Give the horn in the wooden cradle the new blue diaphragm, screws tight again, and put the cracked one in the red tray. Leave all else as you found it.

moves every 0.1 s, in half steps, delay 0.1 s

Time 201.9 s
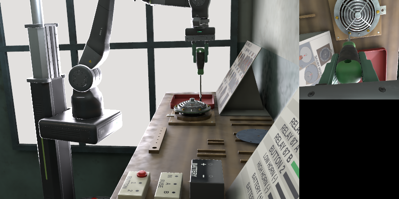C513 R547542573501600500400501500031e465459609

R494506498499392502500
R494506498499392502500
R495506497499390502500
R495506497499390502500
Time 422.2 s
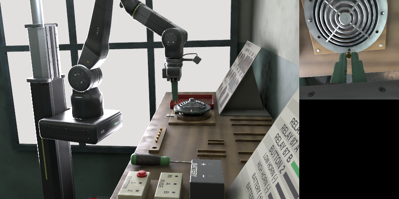C513 R521577562500600500484500401008e463459604

R497514501
R499508502
R500506500
hold
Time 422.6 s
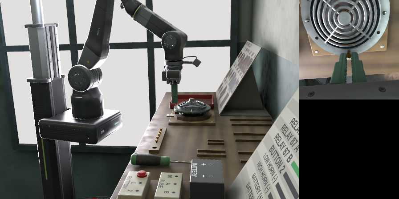C513 R521579562500600500484500401008e464460603

R499502502
R499502502
R497502501
hold
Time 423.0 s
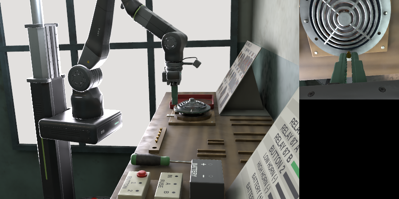C513 R521580562500600500484500401008e465460603

R499500502
hold
R499500502
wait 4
R497500501
R497502501
hold
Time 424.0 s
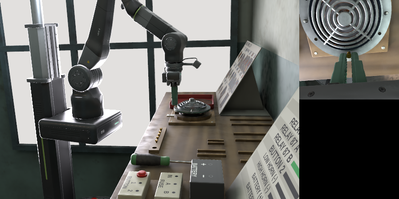C513 R521581562500600500484500401008e465460603

hold
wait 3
R500500500
R502500501
R502500501
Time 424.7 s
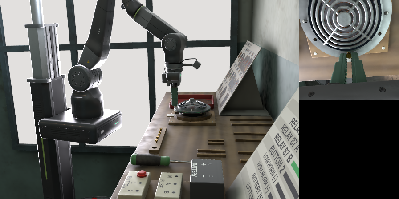C513 R521581562500600500484500401008e466460603

R500502500
hold
R498502499
hold
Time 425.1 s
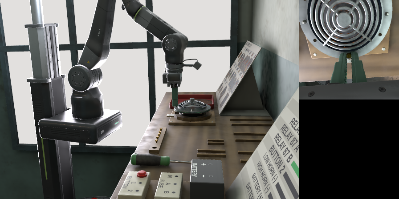C513 R521582562500600500484500401008e466461602

R499500502
hold
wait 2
R497500501
R497502501500500500514
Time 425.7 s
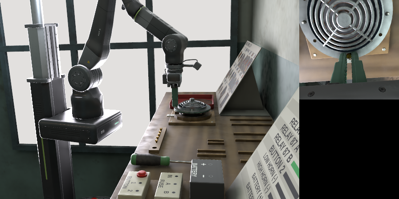C513 R521582562500600500484500401008e466461602

R499502502500500500511
hold
hold
hold
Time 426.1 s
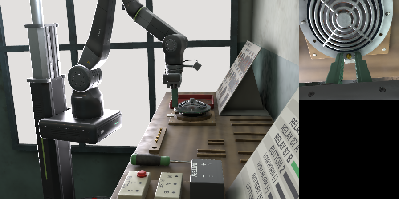C513 R521582562500600500484500401019e466461602

hold
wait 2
R497482501
R495466494
R481470460
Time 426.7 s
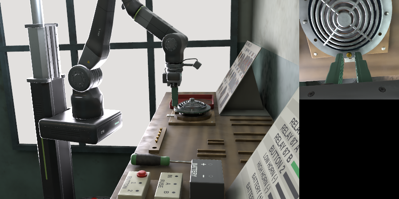C513 R521579562500600500484500401019e464460603

R463486423
R455502400
R454512390
R455522389
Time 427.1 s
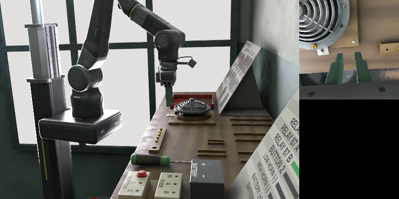C513 R512578541500600500484500401019e463461593

R458528393
R465528410
R472524435
R485518465
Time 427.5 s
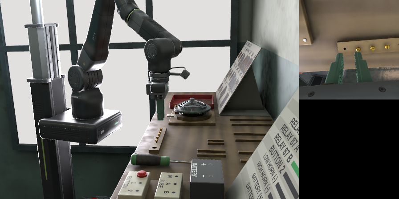C513 R505584521500600501484501401019e466467581

R497512491
R501506503
hold
hold
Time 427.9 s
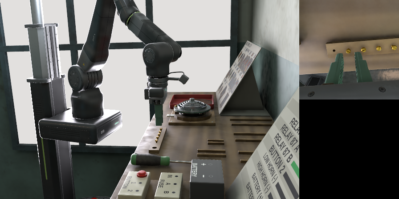C513 R504586520500600500484500401019e467468579

R499498502
R499500502
R501510503
R501520503
R501522503
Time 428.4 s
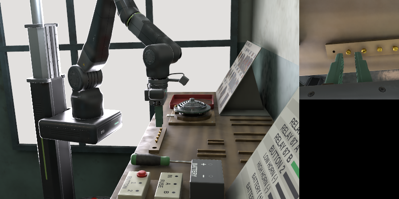C513 R505589520500600500484500401019e468469578

R501516503500500500481
R499508502
hold
hold
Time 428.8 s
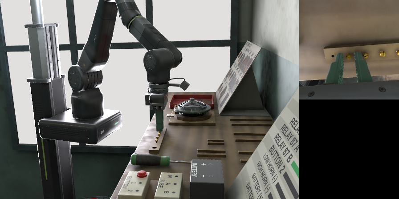C513 R505592520500600500484500401019e469470577

hold
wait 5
R499498504
hold
hold
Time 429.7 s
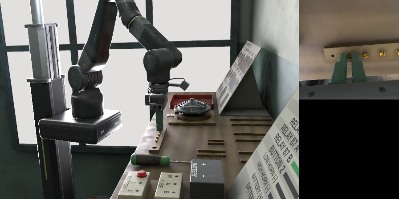C513 R505591520500600500484500401008e469470577

hold
R499494502
R499488502
R499484502
R499482502
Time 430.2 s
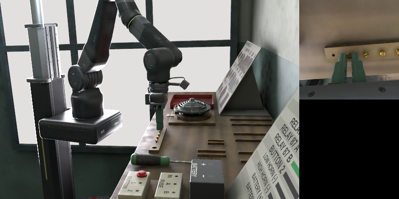C513 R505590520500600500484500401008e468469578

hold
hold
R498498503
hold
R499496502
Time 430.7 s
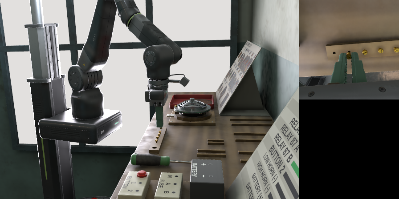C513 R505588520500600500484500401008e467468579

R497488501
R500476507498504499500
R513456534498520499500
R532442563500538500500
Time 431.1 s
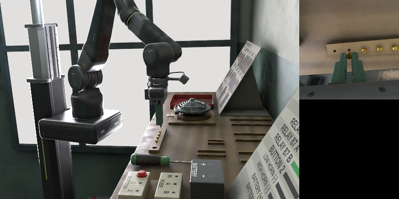C513 R505585521500600500481500402008e465466583

R542444590502550501500
R551458606502558501500
R553470612500560500500
R553480612501560498500
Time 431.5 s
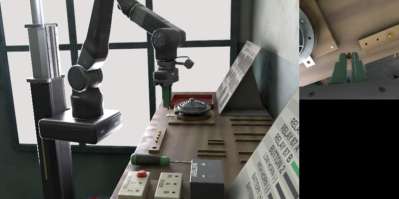C513 R515574542500600499444499417008e463460597

R554492615501560498500
R556502616501558498500
R550510603501552498500
R538516582503544499500
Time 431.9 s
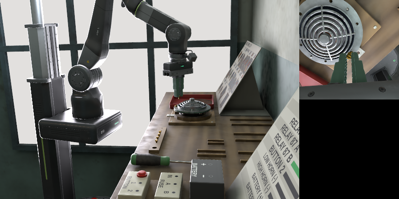C513 R528573566500600499414499450008e464459607

R520516545503526499500
R505512513
R500510500
R498510499
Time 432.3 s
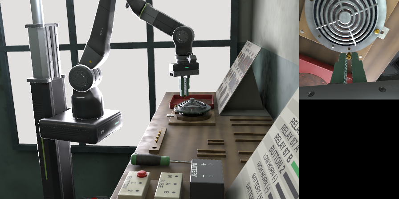C513 R531576575500600500407500464008e467460608

hold
hold
hold
hold
hold
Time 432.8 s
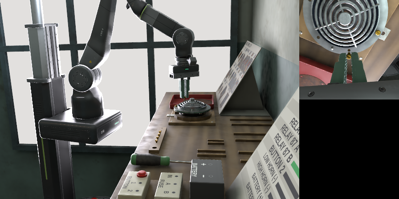C513 R531577575500600500407500464008e468460608

hold
R498500499
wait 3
R499504502
R499508504
R498510503
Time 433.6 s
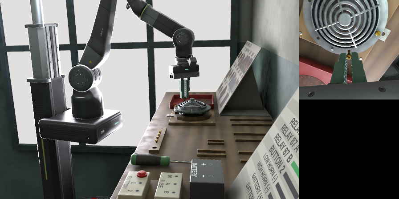C513 R532578575500600500407500464008e468461608

R497508501
R497506501
R499504502
R499502502
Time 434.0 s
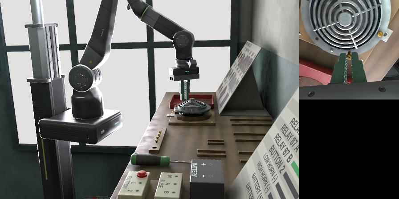C513 R532580575500600500407500464008e469461608

R499502502
R497502501
R498502499
hold
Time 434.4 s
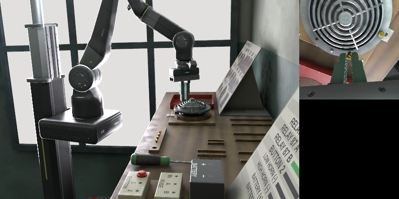C513 R532580575500600500407500464008e470461608

hold
R497500501
hold
hold
hold
R499498502
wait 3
R498500499
hold
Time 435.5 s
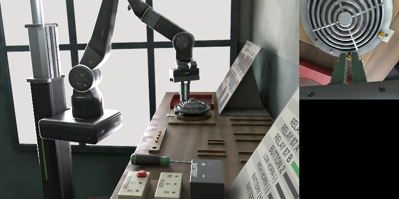C513 R532581575500600500407500464008e470461608

R497502501
R497502501
R497502501
R497502501
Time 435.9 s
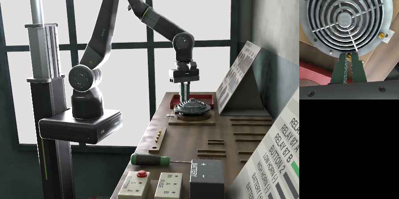C513 R532582575500600500407500464008e470462607

hold
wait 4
R499500502
R499502502498500499514
R497502501500500500511
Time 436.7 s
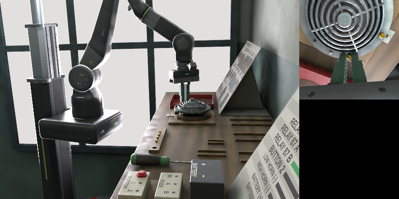C513 R532582575500600500407500464008e470462607

R497500501500500500500
hold
R500498500
hold
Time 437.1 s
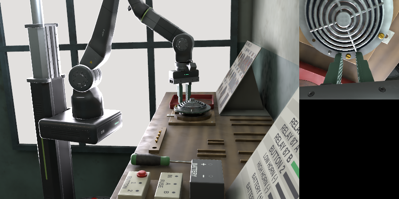C513 R532582575500600500407500464019e471462607

hold
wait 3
R496478502
R493460495500498500500
R482462466500482500500
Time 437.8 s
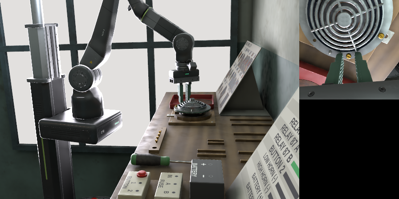C513 R531579575500600500407500464019e468460608

R470478431500464500500
R463490406500454500500
R458496395500452500500
R455502393500452500500
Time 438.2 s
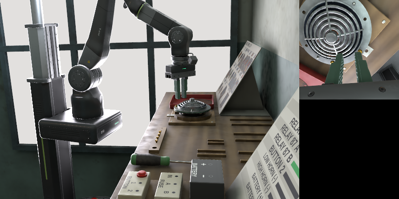C513 R525575558500600500420500439019e465460600

R456506392499450502500
R453514392497450501500
R453520392498450499500
R454526395499448502500
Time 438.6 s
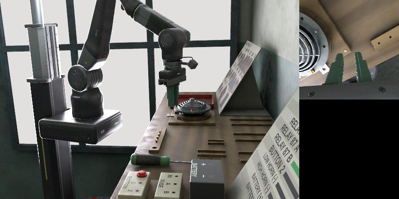C513 R515577534500600500449500414019e466464588

R458530403499450502500
R466532423498460499500
R474530443498472499500
R486522471497484501500
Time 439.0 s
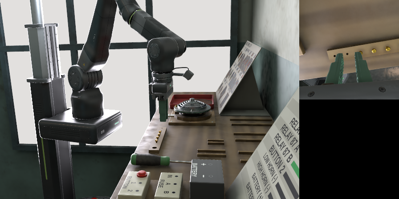C513 R507584515501600501480501402019e468470575

R495512494
hold
R499500504
hold
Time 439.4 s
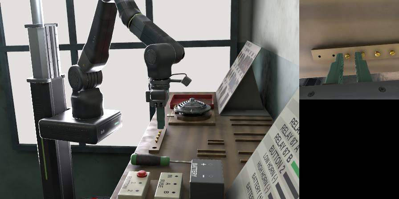C513 R506587512500600500484500401019e468471574

hold
R499498502
hold
R498504503
R498514506
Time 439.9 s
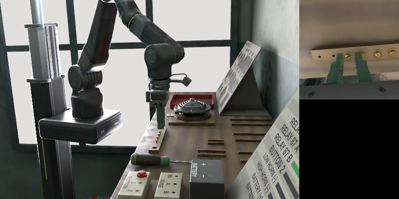C513 R506587512500600500484500401019e468471574

R500518507
R499516504
R499510502500500500481
R499504502
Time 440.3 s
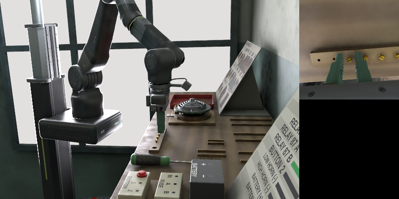C513 R506591513500600500484500401019e470472573

hold
hold
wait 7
R499498504
hold
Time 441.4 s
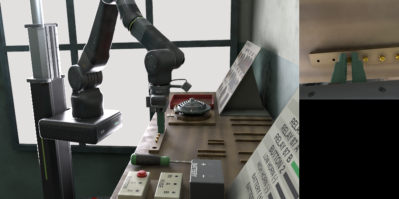C513 R506591513500600500484500401008e470472573

hold
R499494502
R501488503
R501484503
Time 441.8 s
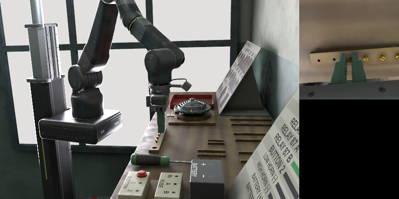C513 R506590513500600500484500401008e469472574

R499482504
hold
R499494502
hold
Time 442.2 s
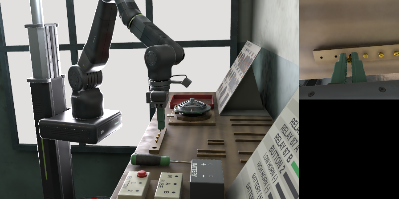C513 R506588513500600500484500401008e469471575

hold
R499488502
R501472506500498500500
R513450524500486500500
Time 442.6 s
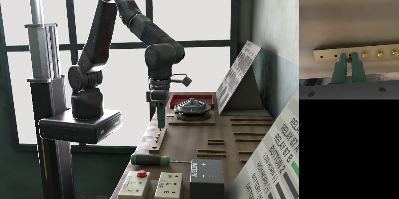C513 R506585513500600500485500401008e468470576

R530436545500472500500
R543434564500466500500
R551444577500464500500
R557460583500460500500
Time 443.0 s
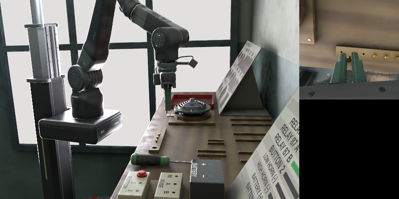C513 R515572526500600499509499400008e465464587

R561474588500456500500
R563484592500456500500
R563488595501458498500
R563490595503458499500
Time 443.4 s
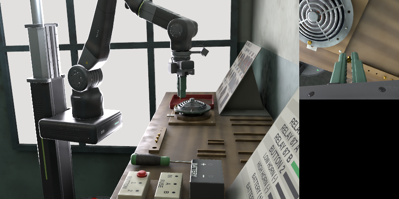C513 R529568546500600499541499409008e467462597

R562496594502456501500
R563508592501458498500
R559520587501462498500
R549530573501466498500
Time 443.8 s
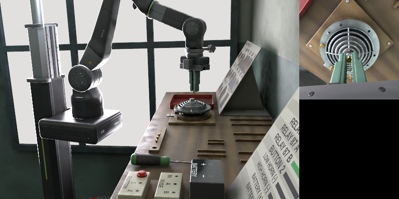C513 R543569566500600500568500427008e473463605

R537534555501470498500
R519526528500482500500
R504514505
R497510498
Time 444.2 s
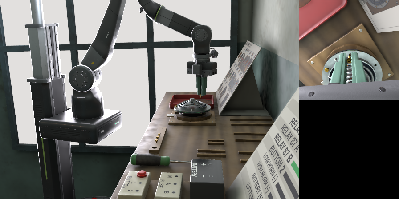C513 R548575574500600500578500437008e478466607

R496510499501500498500
hold
hold
hold
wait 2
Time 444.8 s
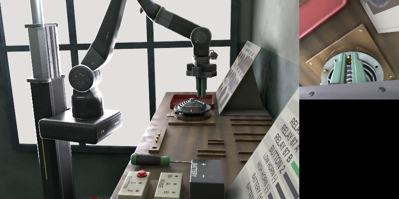C513 R548577574500600500578500437008e479466607

R498500499
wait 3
R495502497
R492508494
R493510495
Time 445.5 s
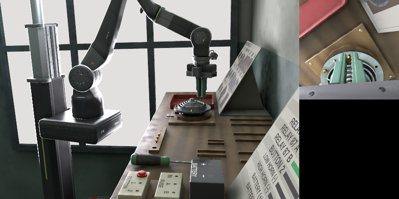C513 R548577573500600500578500437008e479466606

R497508498
R498504499
R497502501
R499502502
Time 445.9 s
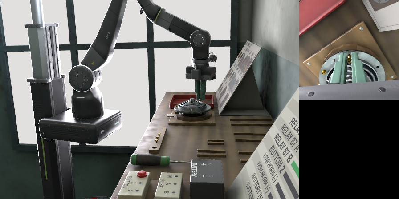C513 R547579572500600500578500437008e480467606

R499502502
hold
R497500501
R497502501
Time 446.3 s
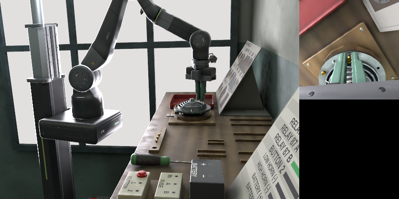C513 R547580573500600500578500437008e480467606

hold
hold
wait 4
R499492502
R499484502
